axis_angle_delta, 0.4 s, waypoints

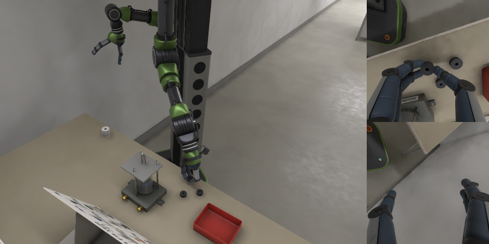R 269 -220 273, 52 0 -85, 85 0 52, 126, tips 0 -75 146, 12 74 147, -12 74 147. L 100 543 38, 0 0 -100, -13 99 0, 18, tips 0 18 145, 12 -18 147, -12 -16 146. Base. Camera 442 1222 882, -33 -73 -59, -92 38 4

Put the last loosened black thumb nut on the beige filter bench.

right position: 0.0 0.0 0.0; rotation: -0.26 0.95 -0.16 0.1; index: 0.0 0.0 0.0; middle: 0.0 0.0 0.0
left position: 0.0 0.0 -2.0; rotation: 0.52 0.78 0.35 0.2; gripper: 0.3; thumb: 0.0 -1.5 -0.6; index: 0.0 1.4 -0.5; middle: 0.0 1.2 -0.5
base: 0.0 0.0 0.0
